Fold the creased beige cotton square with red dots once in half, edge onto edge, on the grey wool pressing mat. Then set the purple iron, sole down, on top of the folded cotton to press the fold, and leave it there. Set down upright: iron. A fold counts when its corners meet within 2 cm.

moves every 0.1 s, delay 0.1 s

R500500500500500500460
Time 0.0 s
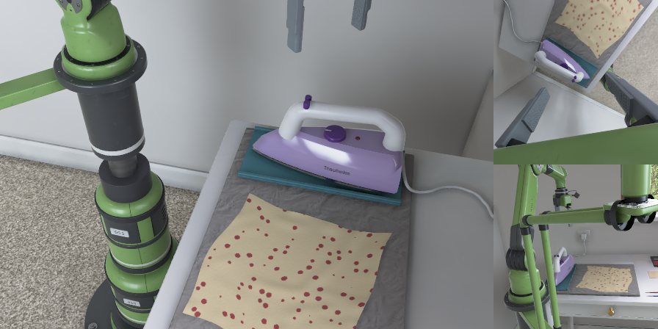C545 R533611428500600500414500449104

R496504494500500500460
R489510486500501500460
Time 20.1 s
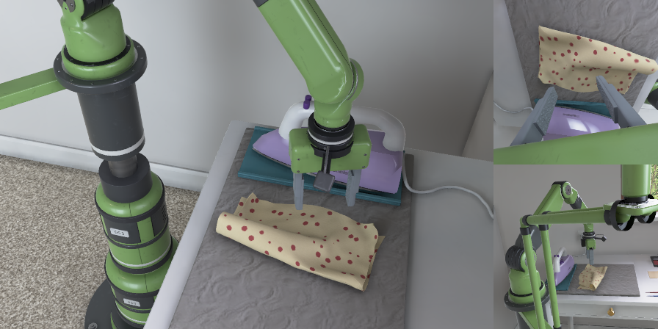C545 R532669399504600501400504499071

R479506512500518502500
R480509511500517502500
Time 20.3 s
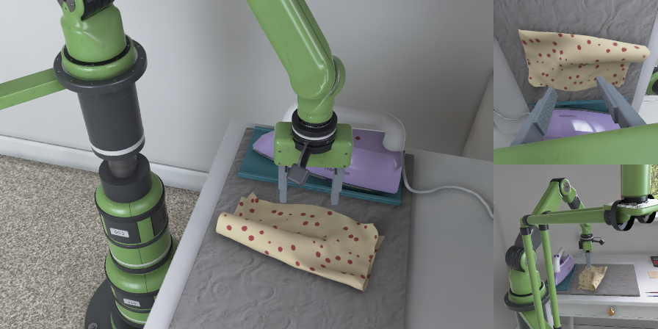C545 R527670402502600500401502512071

R481514510500516501500
R482524510500512501500
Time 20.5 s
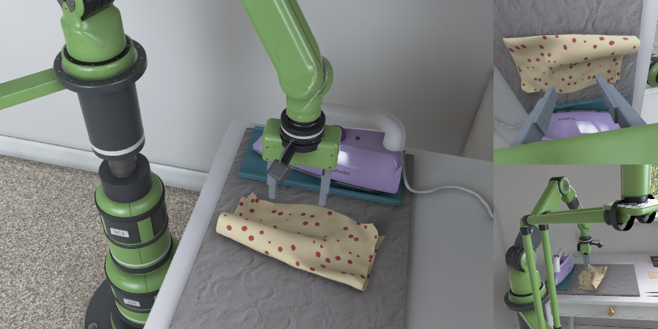C545 R523673404501600500403501525071

R484532509500507501500
R489534506501504501500
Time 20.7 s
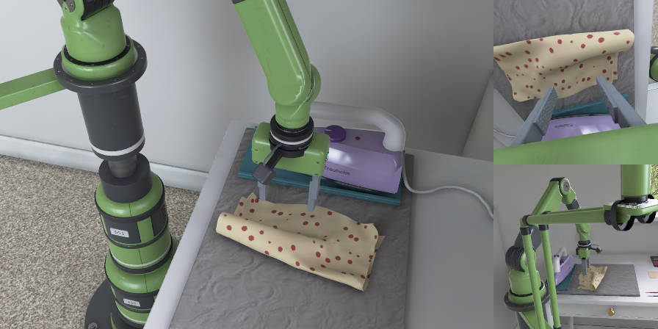C545 R518680407501600500406501533071

R495529502500503500500
R499520500500503500500
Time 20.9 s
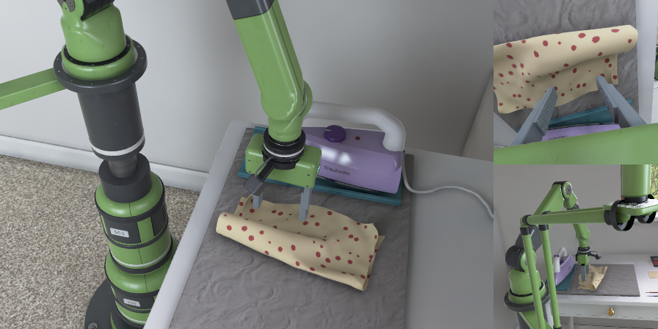C545 R517685407500600500406500535071

R500512501
R500506500
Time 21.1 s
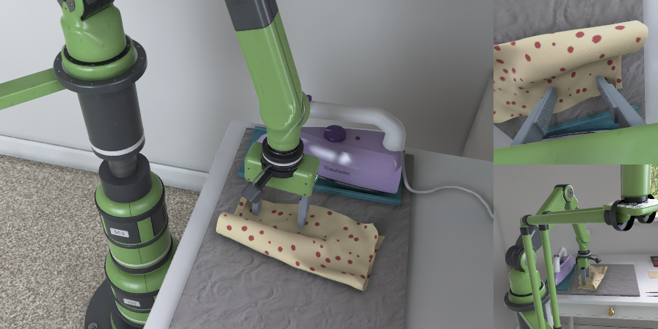C545 R517689407500600500407500537071

hold
hold
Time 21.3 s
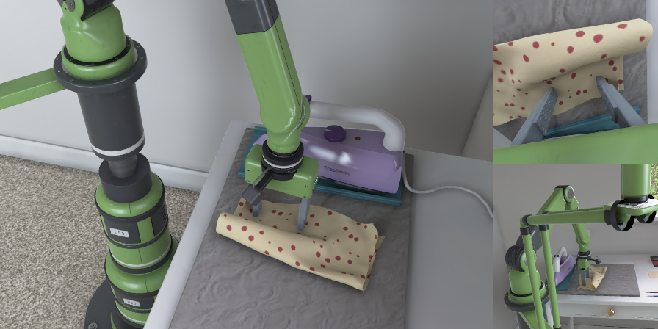C545 R517690407500600500407500537070

hold
R498501499
R495501499
R493502498
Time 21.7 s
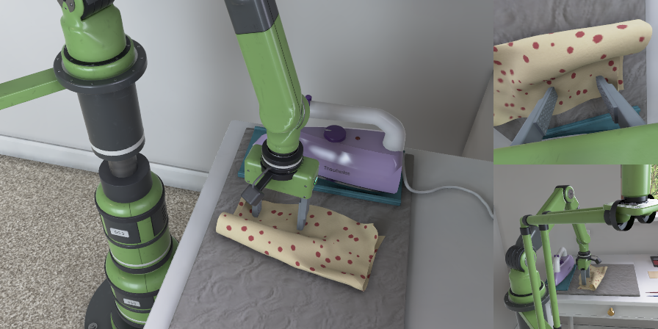C545 R517690407500600500407500537070

R494502499
R496501499
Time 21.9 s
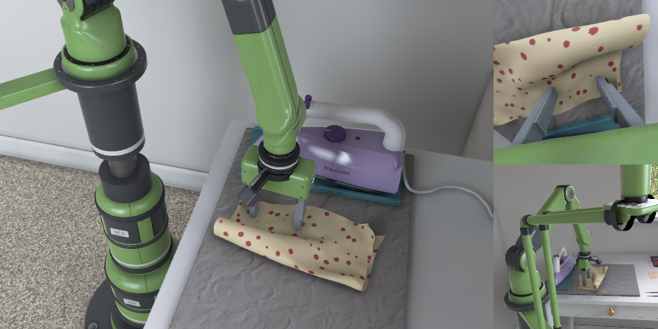C545 R516690407501600500407500537070

hold
hold
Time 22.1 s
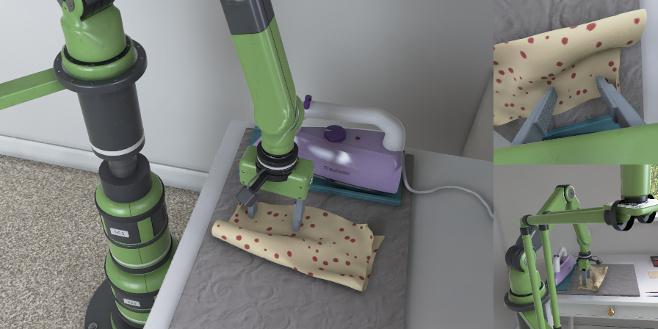C545 R515690407501600500407500537070

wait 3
R497495498
R496488495499500501500
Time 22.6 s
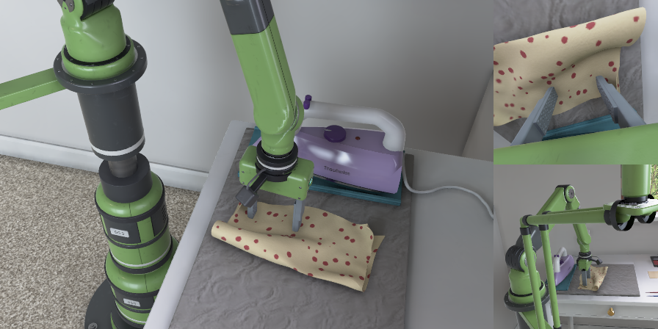C545 R515690407501600500407500537070

R494485488
R492487481
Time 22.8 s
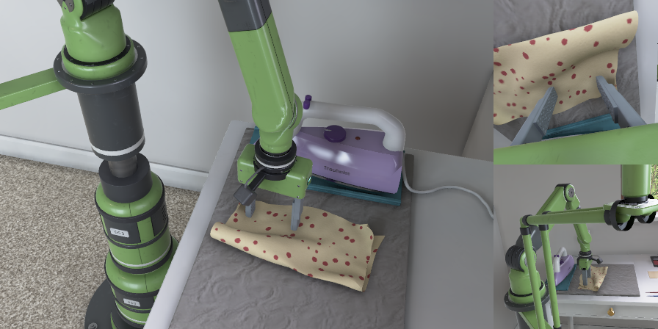C545 R514687405500600500407500537071

R491493477
R491499476
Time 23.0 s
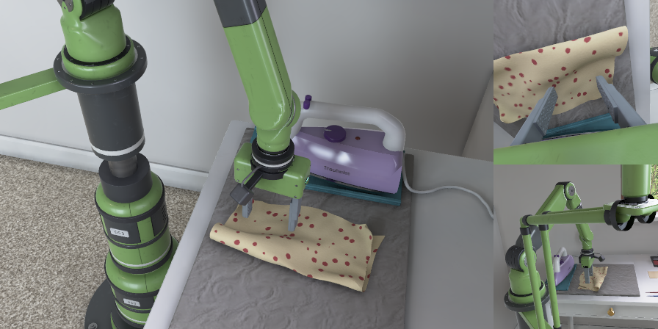C545 R512684401500600500407500537071

R492508478
R493513481
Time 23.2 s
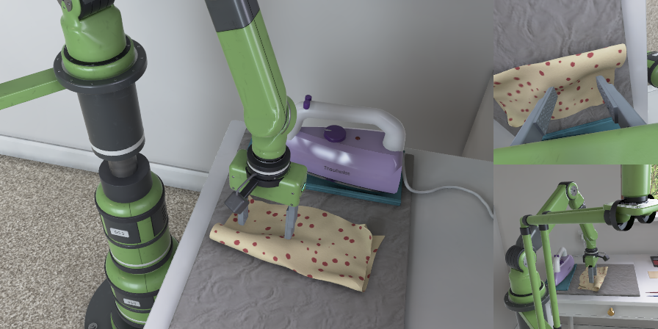C545 R510684397500600500407500537071

R494514487
R496511491
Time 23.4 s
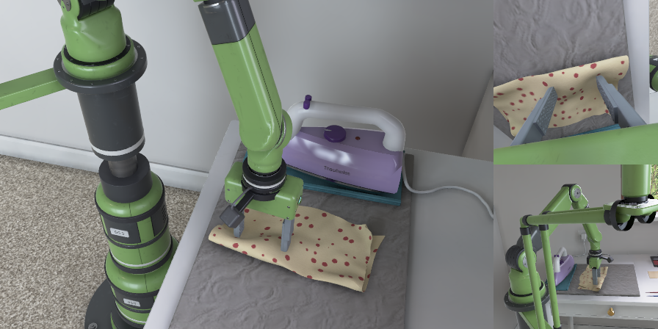C545 R509688392500600500407500537071

R499506495
R500500498
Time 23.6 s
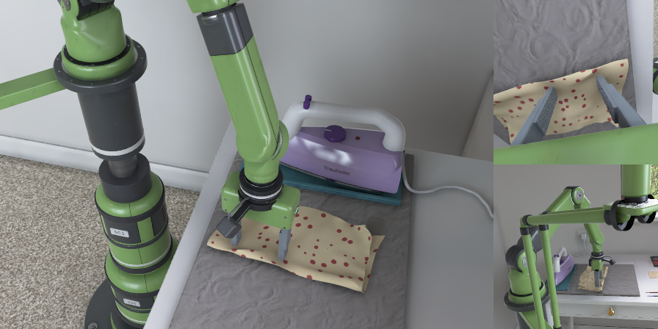C545 R508690390500600500407500537071

R500488500
R501477501500499500500
